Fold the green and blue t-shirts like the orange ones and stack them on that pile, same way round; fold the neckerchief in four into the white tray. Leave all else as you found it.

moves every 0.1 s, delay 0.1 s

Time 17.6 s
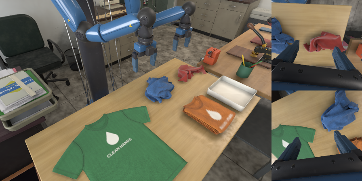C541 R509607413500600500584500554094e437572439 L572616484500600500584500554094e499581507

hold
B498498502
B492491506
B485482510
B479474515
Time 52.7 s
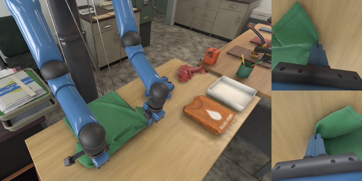C541 R461659320491599511435486575003e419588377 L516659368491599511565514425003e493582435

hold
hold
hold
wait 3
R502501498 L502501498
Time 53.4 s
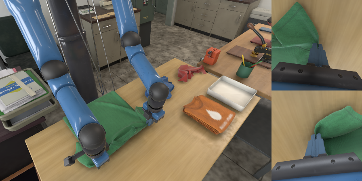C541 R461659320491599511435486575003e419588378 L516659368491599510565514425003e493582435

R503502496500500500514 L503502496500500500514
R504502495499500500506 L505501495499500500506
R505501495499500500516 L505500494499500500516
R505500495499500499500 L505500495499500499500
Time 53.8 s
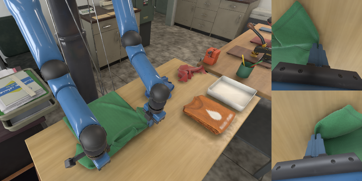C541 R462660319491599510435486575007e420587376 L517660367491599510565513425003e494581433

R505500495498500498519 L504500495499500498512
R504500495 L504500495499500499500
R504499495499500499516 L504499495498500499526
R504499495498500498500 L504499496498500498500
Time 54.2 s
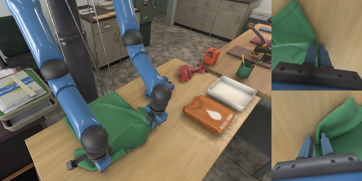C541 R464660316493599508435489575029e422585374 L519660364493599509565511425021e495579431

R504500496497500498505 L504500496498500498506
R504500495497500498500 L504499495497500498500
R506499494497500498500 L506499493497500497500
R510497489496500496500 L510498489496500496500
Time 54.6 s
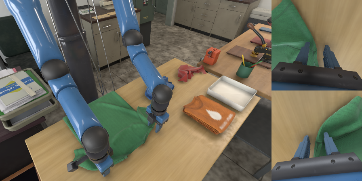C541 R466660314495600505434493575040e422585374 L521660362495600505565507425040e495579431

R514497484495500495500 L514497485495500496500
R514496482495500495500 L516496484494500495500
R513493483495500495500 L515493485494500495500
R507485488496500497500 L511485491
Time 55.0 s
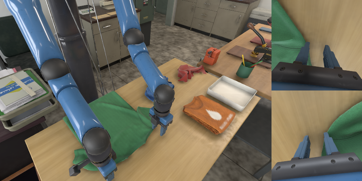C541 R471659308502600498434503575040e424583372 L527659356502600498566497425040e497576428

R502476494 L507476497499500499500
R499467496 L504467500
R498461496 L503462502
R498465498 L503465502
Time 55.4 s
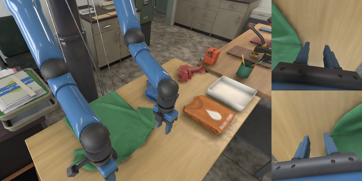C541 R473649304504600494435507575040e423583371 L530649354504600495565493425040e497577430

R499473499 L502472502
R499485499 L501485501
hold
L500500500
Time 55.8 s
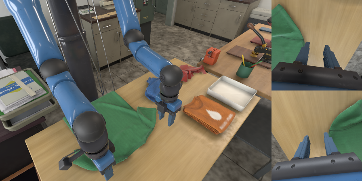C541 R472637303504600494435507575040e423583371 L531637354505600494565493425040e497578431

hold
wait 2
L499499500
hold
L499500500
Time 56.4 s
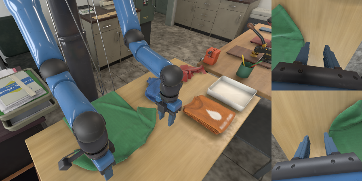C541 R472637303504600495434507575040e423583371 L531637354504600495565493425040e497578431

hold
hold
hold
R499500506500502500500 L499500500500495500500
R498500512500504500500 L497500500499490500500
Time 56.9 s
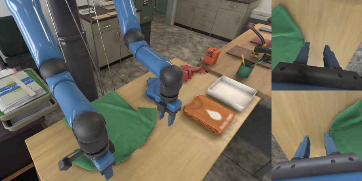C541 R472637304504600495435507576040e423583372 L531637354505600495568493427040e497578431

R497501517501506500500 L496501500499486500500
R496502521501507500500 L495502501499483500500
R496502522501507500500 L495501500499482501500
R496503522501507500503 L496501500499482501500
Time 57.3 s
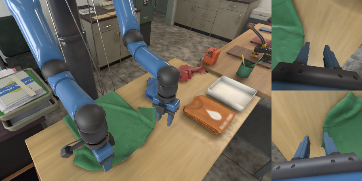C541 R471637311504600495442506581040e421587376 L529637354506600495582492443040e496579431

R497503522500507500500 L496501500499482501500
R496503522501507500500 L495502500499482500500
R496502522501508500500 L495501500499482500500
R497502522501508501503 L495501500499483501500
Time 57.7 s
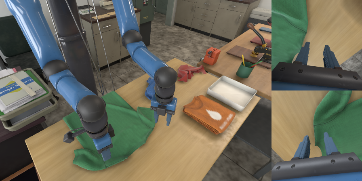C541 R469639321504600495452506587040e417591384 L527638354506600495594492468040e495580432

R496502522501507501503 L495501500499483501500
R496503522501507500495 L495501500499482500500
R496503522501507500500 L496501500499482500500
R496502522501507500494 L495502500500482501500
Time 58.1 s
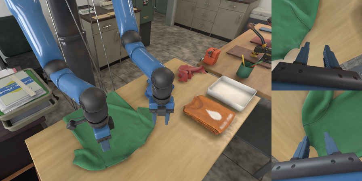C541 R468640331502600496462504592043e414594390 L525639354507600495600493495040e493580432

R496502522501507500504 L495502500500482501500
R496502522500507500500 L495501500499482500500
R497502522500507500500 L495501500499482500500
R497503522501508501500 L495502500499482501500
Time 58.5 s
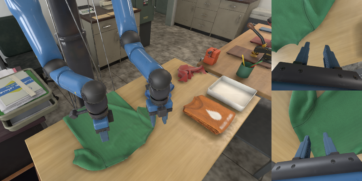C541 R466641341502600496473504596037e410597397 L523640354507600496597494523040e492580432

R496503522501508501500 L495502500499483501500
R496502522501507500500 L495502500499483501500
R496502522501507500500 L495501500499482500500
R496502522501507500503 L495501500499482500500
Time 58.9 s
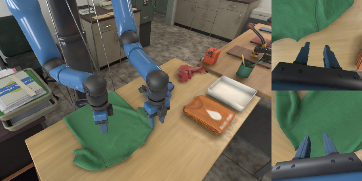C541 R465642350501600497484503599037e405598403 L521641354507600497587495549040e491580432

R496502522501507500500 L495501500499482501500
R496503522501507500500 L495501500499482501500
R497503522501507500500 L495501500499482500500
R497502522501507500495 L495502500499482500500
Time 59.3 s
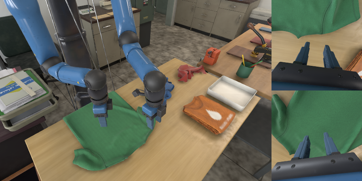C541 R463643360501600498495502600040e401599408 L519641354507600497570497571040e490581431

R496502522501507500500 L496502500499482501500
R496502521501508500500 L496502500499482501500
R496503522501508500506 L495501500499482500500
R497502522501507500500 L495501500499483500500
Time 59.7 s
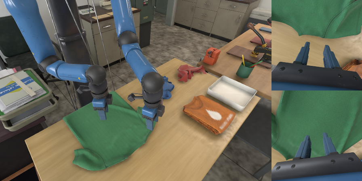C541 R462644370500600499507501600035e396600412 L517642354507600498547498588040e490581431

R497502521501506500500 L495501500499484501500
R497502519501506500500 L496501500499485501500
R497502515500505500500 L497501500499488500500
R498501510500503500503 L497501500500491500500
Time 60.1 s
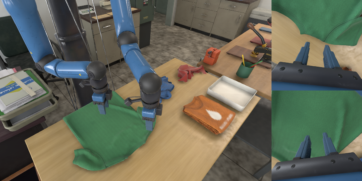C541 R460645379500600500517500599035e391600415 L515643354507600498525500597040e489581431

R499500506501502500503
R500500502501501500503 L500500500500499500500
R500500500500500500496
hold
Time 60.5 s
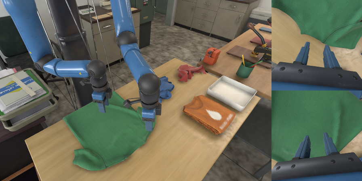C541 R460645381500600500519500598038e389600416 L514643354507600499519500598040e489581431

L500499500
hold
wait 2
B500500497
B500501489
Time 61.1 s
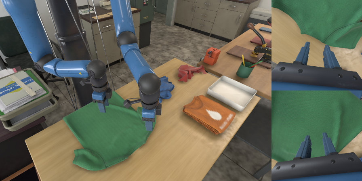C541 R460645381500600500519500598034e389600416 L514643354507600499519500598040e489581431

B500503477
B501505464
B501506453
B501506445
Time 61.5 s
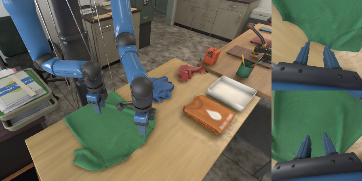C541 R454645378500600500528500596034e387600419 L505643347507600498527500596040e487581427

B501507437
B501508431
B501509427
B502509426
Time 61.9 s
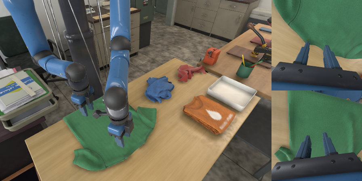C541 R438645375500600500546500589034e381600427 L483643334507600497546500589040e481581417

B502509426
B501508428
B501508433
B501507440
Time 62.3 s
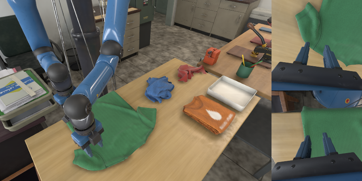C541 R421645375500600500565500576034e377600439 L455643325506600496565500576040e472581406

B501506449
B501505460
B500504470
B500502482
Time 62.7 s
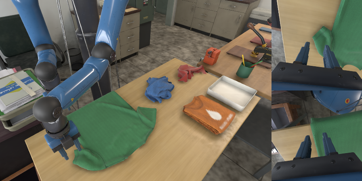C541 R410645377500600500575500566034e376600447 L437643322505600495575499566040e465581399

hold
hold
R500508499 L503511499501500501500 B500500500
R500517498500499500503 L506522498502499502504
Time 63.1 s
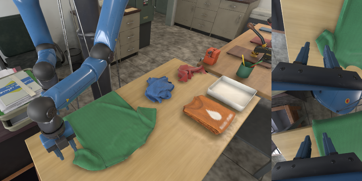C541 R409646377500600500577500564034e376600449 L434643322505600495577500564040e463581398

R500523497 L508528498503499503500
R500524497500499500500 L508529498503499503500
R500521498500499500495 L505524498502499502500
R500517499 L501519500501500501497
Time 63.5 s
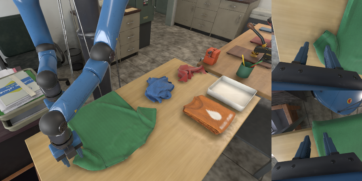C541 R409656376500600500576500565037e376600449 L438656321501600500576499566044e464578395

R500513500 L500513500500500501500
R500510501500500500505 L500510501
R500506501 L500506500
R500503500
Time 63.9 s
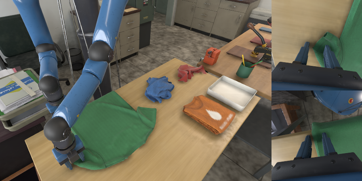C541 R409661376500600500576500566032e376600449 L438661321500600500575500566042e464576392

L500504500
hold
hold
hold
hold
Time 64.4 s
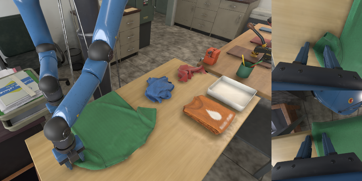C541 R409661376500600500576500566032e376600449 L438661321501600500575500566042e463575391

R501503501500500500495 L501504501500500500493
R501503502500500500490 L501504502500500500486
R502503502 L502504502
R502503502500500501489 L503504503500500501480
hold
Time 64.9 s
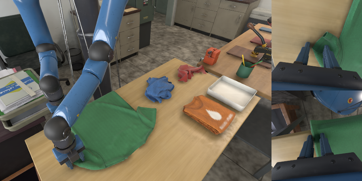C541 R410661377501600500575499566016e376600449 L438661322501600500575499566032e464576392

R501503501500500501494 L502504502500500501490
R502503502 L502504502
R501504502500500500497 L502504502501500500493
R501504502 L502504502
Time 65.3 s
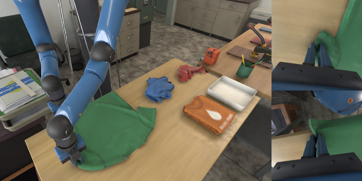C541 R411661377500600500576500566006e376600449 L439661322500600500575500566009e465578394

R501503502 L502504502500500500500
R502503503 L503504503
R502504503501500500495 L503504503
hold
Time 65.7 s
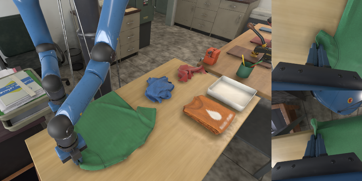C541 R411661378500600499576500565002e376600450 L439661323500600499575500566007e465578394

hold
hold
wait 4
R500500501 L503498503
R501496502 L503490503500500499500
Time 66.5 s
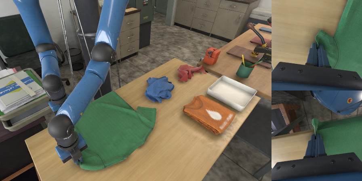C541 R411661378500600500576500565002e376600450 L440661323500600499575500566006e466579395

R502491502 L504483503499500498495
R502488502 L506478505498500498500
R502488503 L508479508498500498500
R503489504 L510482509498500499500
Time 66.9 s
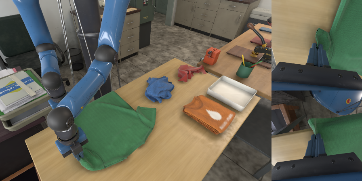C541 R412657379500600500576500565002e376600450 L442653325502600497576500566006e467583400

R505490505499500501500 L513484510497500500500
R507491506499500502500 L516485512496500501500
R510492507499500502500 L520486516495500502500
R511493509499500501500 L523487519495499503500
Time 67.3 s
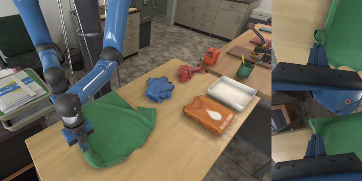C541 R415653381498600499576502565002e375600450 L448646329501600491576505565003e471589409

R512493510499500501500 L525489521496499503500
R512495511499500501500 L526492522496500503500
R512498511499500501500 L525497521496500503500
R511500510499500502500 L523501519496500503500
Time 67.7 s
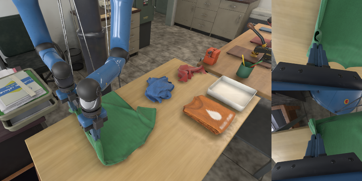C541 R420650385497600497576504565002e374600451 L459641339497599484575513565003e479596423

R511501509499500502500 L522504518497501504500
R512503510499500501500 L522507519498501505500
R511504510498500501500 L522510519498500506500
R510505510 L520512518498500505500
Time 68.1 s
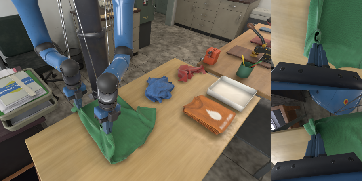C541 R425651390494600495575508565002e374600450 L469644347489597480574521564003e483599436

R509505509499500501500 L518512516498500505500
R508505507499500502500 L516511514498500505500
R508505506 L514511512499501504500
R507506506499500501500 L513511510499501504500
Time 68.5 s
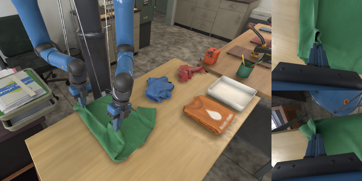C541 R429654393492599493575511565002e374600450 L477649354482596478572529563003e485600446

R506506505498500501500 L512512510499501504500
R505506505498500501500 L510512509498500504500
R504506505499500501500 L508512509499500503500
R504505504499500502500 L507511507499501503500
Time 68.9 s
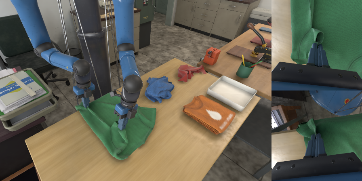C541 R432656396490599491575514565002e374600449 L482654358476594476571534562003e485600451

R503504502 L505509504499501503500
R502503501 L503507502499500502500
R501502500
L501501501
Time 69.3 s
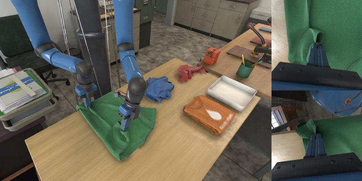C541 R433658397488599490575515565002e374600448 L484658360472593475570537561003e485600452

hold
hold
hold
R501500501500500500515 L501500501500500500515
R502501502500500500512 L502501502500500500516
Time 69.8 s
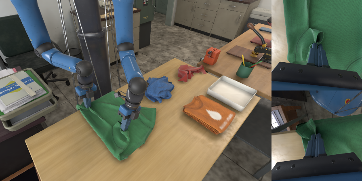C541 R433658397488599490575515565002e374600448 L484658360472593475570537561003e485600453

R503502503501500499500 L504501504
R504501504501500498513 L505500505500500500519
R504501504501500498500 L506500505
R504500504502500498514 L506500505501500499508
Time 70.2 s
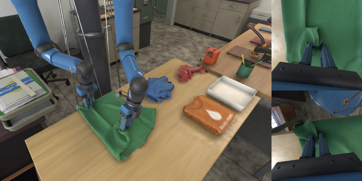C541 R434659398490599491575513565014e374600448 L486658361472593475570537561030e484600454

R504500504502500498500 L506500505
R505500504502500498500 L507499506502500498500
R506500505502500498500 L509499508503500497500
R508499507503500497500 L511498510503500496500
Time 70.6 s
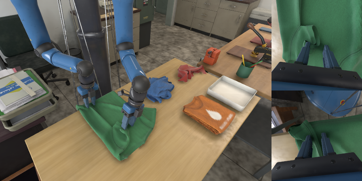C541 R436659400493600494575509565028e374600448 L489658364474594477571535562038e484600454

R510498509504500496500 L514497513504500495500
R511496509503500496505 L515495514505500495505
R509493507502500497500 L515491512506500493500
R506488505502500498503 L513486511507500490500
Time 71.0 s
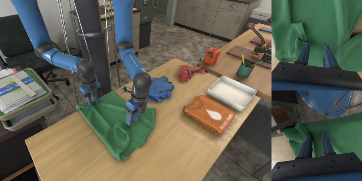C541 R440658403498600498576503565028e375600448 L495657369480596483573526563038e484600456

R504480503 L510480509508500488500
R503475502 L508475507507499489497
R502476501 L506476505506500491500
R501481500 L504481504505500494500
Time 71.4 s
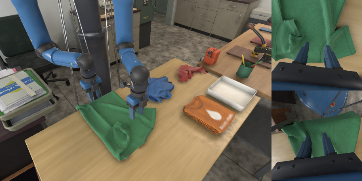C541 R442650405500600500576500565031e376600447 L500648373496600493575508566043e484600455

R500489500 L502489502503500497507
L501497501501500499500
hold
L500500500
